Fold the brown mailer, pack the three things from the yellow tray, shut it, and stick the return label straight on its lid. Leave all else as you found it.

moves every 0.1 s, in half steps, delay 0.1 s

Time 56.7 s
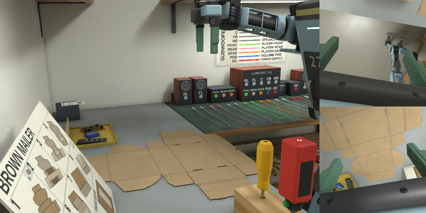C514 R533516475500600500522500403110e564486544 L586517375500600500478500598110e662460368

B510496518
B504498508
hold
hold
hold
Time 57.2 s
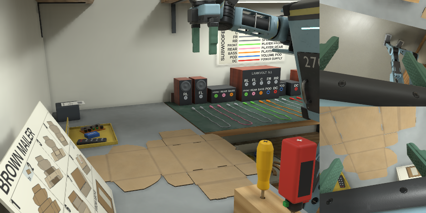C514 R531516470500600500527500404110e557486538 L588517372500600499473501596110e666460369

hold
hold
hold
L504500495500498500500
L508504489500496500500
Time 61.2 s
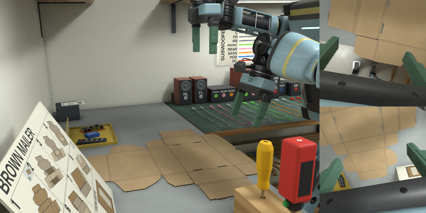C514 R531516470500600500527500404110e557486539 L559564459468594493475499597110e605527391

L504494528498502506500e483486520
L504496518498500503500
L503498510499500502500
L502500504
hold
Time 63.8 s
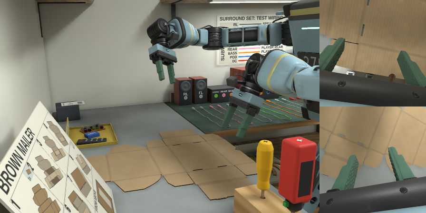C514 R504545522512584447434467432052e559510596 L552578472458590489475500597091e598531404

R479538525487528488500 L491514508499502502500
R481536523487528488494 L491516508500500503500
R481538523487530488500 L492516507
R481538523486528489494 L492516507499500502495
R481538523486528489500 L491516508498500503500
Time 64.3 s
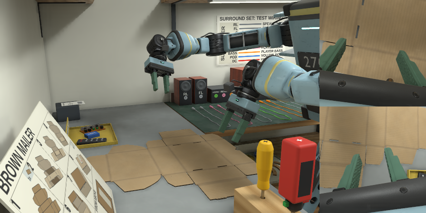C514 R498556529505575434415469458040e563517602 L550582474457589489476500597087e598534406

R481538523487530488493 L493516510
R480540520487530488500 L494516508500500503500
R479540519486528489494 L492518507500500503496
R479538519486528489500 L491516508
R480538517484530488494 L491514508500500503500
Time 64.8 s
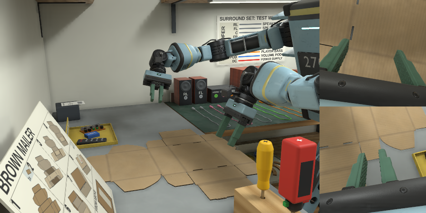C514 R492566535493565425404475487021e567524606 L548587476455588488476500597078e598536409

R481542513486530489500 L492516507
R481542509487528488494 L494518508499500502496
R482542507487528488500 L492516507
R483542510487530488500 L491516508500500503500
R485542507486530489500 L492516507e497500508
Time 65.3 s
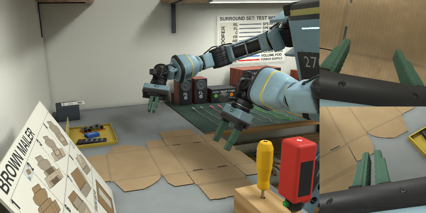C514 R487578539479556420402487517008e570531607 L546592478453587488476500597074e598538412

R486542502486528489492 L495516506499500502496
R490536500490522490500 L494512505
R491524498492516494500 L495508504
R494512498495510496500
hold
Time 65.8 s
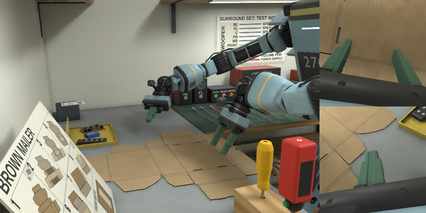C514 R483587540465550421408499540000e573538606 L544595480452587488476500597070e597539414

hold
L500502500
hold
L500506500
L500512500500500503500
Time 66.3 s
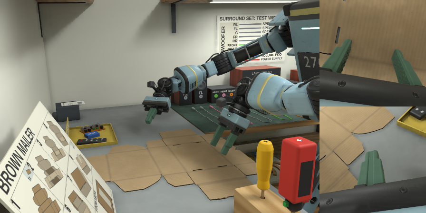C514 R483588539465550421409500541000e573538606 L544596480452587488476500597070e597539415

L501520498
L500522497
L498520499
L500516500
L502512501
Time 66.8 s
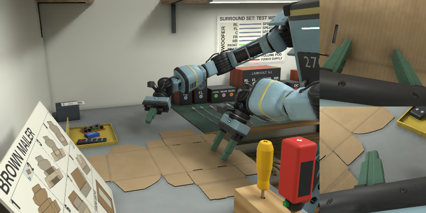C514 R483588539465550421409500541000e573538606 L544601480451586488476500597070e598542415

L502508501
hold
L502510501
R500500500
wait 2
L506510505
L511510508
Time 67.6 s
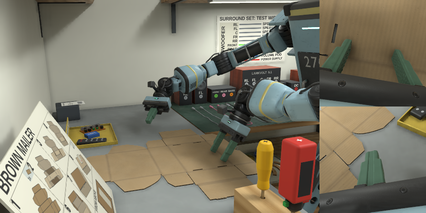C514 R484588539465550421409500541000e573538606 L544601480450586487476500597070e599542415

L521510513
L528510516
L531510518
L530510517e500504507
L528510516
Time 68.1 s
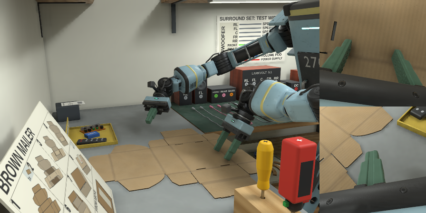C514 R483588539465550421409500541000e573538606 L548601482450586487476500597070e599544416

L528510516
L527510515
L528510513
L526510512
L526510512
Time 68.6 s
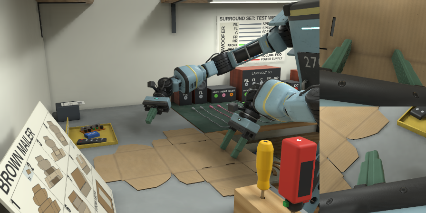C514 R483588539465550421409500541000e573538606 L554601486450585487476500597070e599545418

L528510513
L525510513
L520510510
L518510506
L514510505
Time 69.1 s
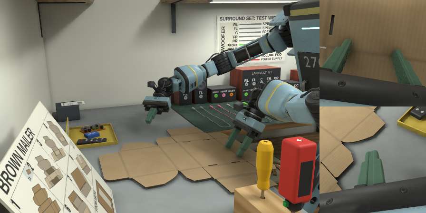C514 R483588539465550421409500541000e573538606 L559601489450586488475500597070e600547420

L512510504
L510510503
L509510502
L504510501
hold
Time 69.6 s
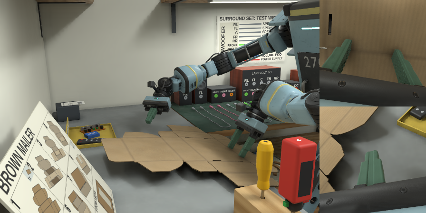C514 R483588540465550421409500541000e573538606 L561602489450586488476500597070e600548420

hold
hold
R498504496496502495500
R494508491493506490500
R489514484489508482500
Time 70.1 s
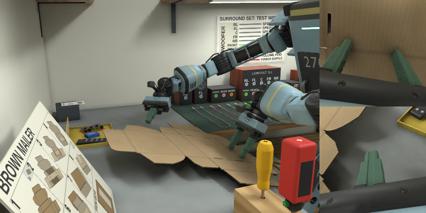C514 R483588539465550421409502541000e573538605 L561603489450586487476500597070e600548420

R487516481485510477500
R488516476483512475500 L501504498501500498500
R488514476483514475500
R487512473483514475500
R487510473483512475500
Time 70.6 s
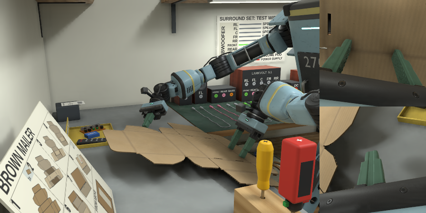C514 R480592534467546417417527548000e569542597 L561603489451586488476500597070e600548420

R489508472483512475500
R489506472485512477500
R487502471489508482500
R487500468494504491500
R486500465
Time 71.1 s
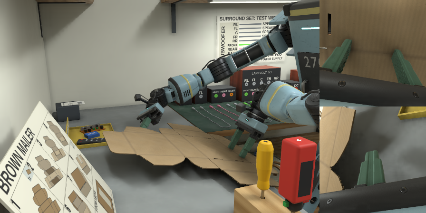C514 R477594526467541415430551551000e566543586 L561603489451586488476500597070e600548420

R486502465500502500500
R486500462
R484500461
R484500458
R486500458
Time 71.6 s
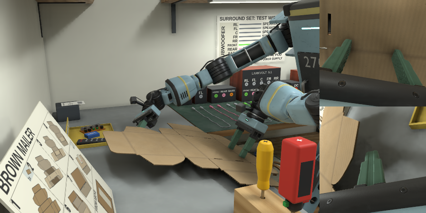C514 R473594516467540415432552551000e562543574 L561603489451586488476500597070e600548420

R492500464e487480423
R496500475
R498498486500500500500
hold
L500504500
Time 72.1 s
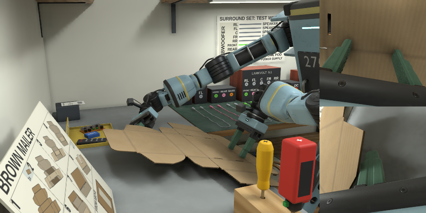C514 R471594508467540415432552551000e560539558 L561603489451586488476500597070e601548420

hold
hold
hold
L498500499500500500505
L496494499500500500506
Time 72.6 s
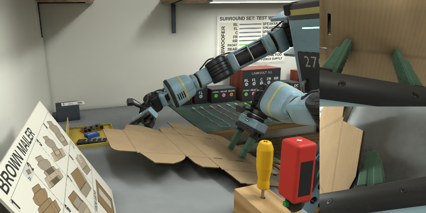C514 R471594508467540415432552551000e560539558 L561603489451586487476500597070e601548420

L488486499
L482482501501500498510
L472482504501498498500e487482508
L463482510500494500511
L451480513502494501500
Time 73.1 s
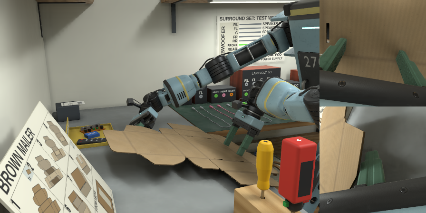C514 R471594508467540415432552551000e559539558 L557600490452587487475500597086e599545421

L443482517502494501510
L441486516500494500500
L445488514500494500503
L458496506500496500500e489486524
L471508499500498500500
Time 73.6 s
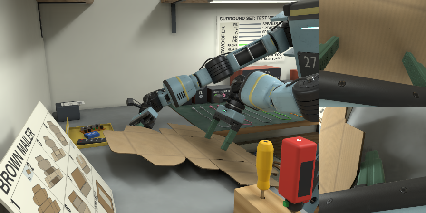C514 R471594508467540415432552551000e559539558 L542595494452587485469500595110e595542430

L482516494
L489520494
L495520496
L498518499
L500520497
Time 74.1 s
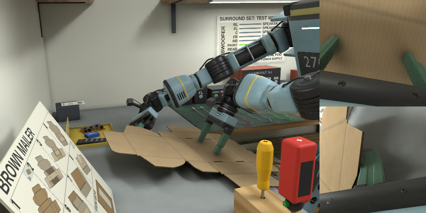C514 R471594508467540415432552551000e559539558 L537599493452586484469500595110e595542431

L500520497
L501518498
L501514498500500500500
L501512498
hold
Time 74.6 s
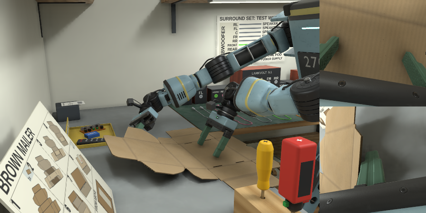C514 R471594508467540415432552551000e559539558 L537601493452586484468500595110e595543432

hold
R503496492493498502500e505512526
R509490487488498506500
R517480487483498510500
R521468488479496512500
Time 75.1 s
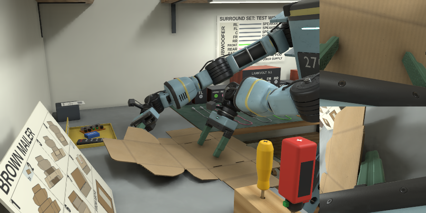C514 R473592506467534412430553547000e560542564 L537601493452586484468500595110e595543432

R525466493481494513500
R525466496485494514500
R528466499488494513500
R532466501489492512500
R533466502491486513500
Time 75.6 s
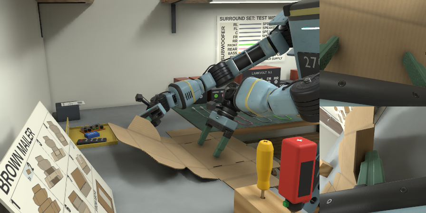C514 R479583505467516407422550536000e566547578 L537601493452586484468500595110e595543432

R532468504494478515500
R534470505495474516500
R534472508498472516500
R536474509498472516500
R536476509497472518500
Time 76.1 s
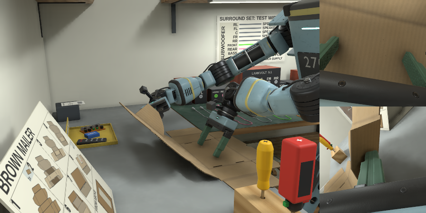C514 R488574507486509401410539517000e566547583 L537601493452586484468500595110e595543432

R536480509500470517500
R536480509501468516500
R536482509501466516500
R536486509501468516500
R536488509501470516500
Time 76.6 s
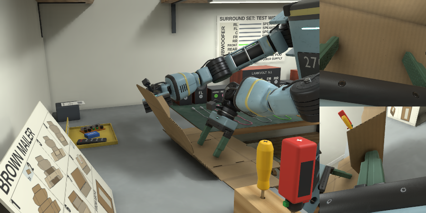C514 R498569510513508401404525489000e563542580 L537601493451586484468500595110e595543432

R537490510501470516500
R540492510501476513500
R539494511499484512500
R539496514499488512500
R537496514499490512500
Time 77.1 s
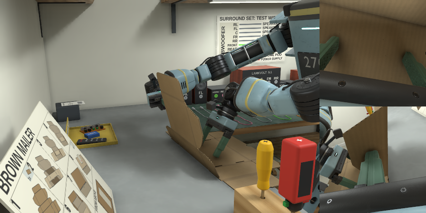C514 R508566513532511406406512469000e562540582 L537601493451586484468500595110e595543432

R531498513498492509500
R523500509499494504500
R513502502499496502500
R503500500
hold
